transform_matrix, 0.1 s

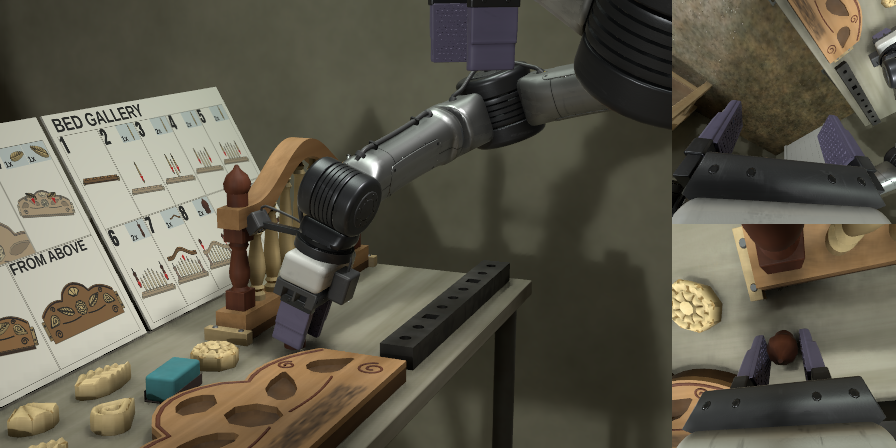R 548 -382 24, 26 -19 -95, -58 -81 0, 37. L 442 -77 364, 0 0 -100, 0 -100 0, 94. Base. Camera 729 793 419, -18 -96 -22, -98 19 -1
right matrix: 0.771 -0.582 0.258 0.548 -0.551 -0.813 -0.188 -0.382 0.319 0.003 -0.948 0.024; gripper: 0.037
left matrix: 1.000 0.000 0.000 0.442 0.000 -1.000 0.000 -0.077 0.000 0.000 -1.000 0.364; gripper: 0.094
base: 0.000 0.000 0.000

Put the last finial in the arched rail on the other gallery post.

right gripper: 0.000
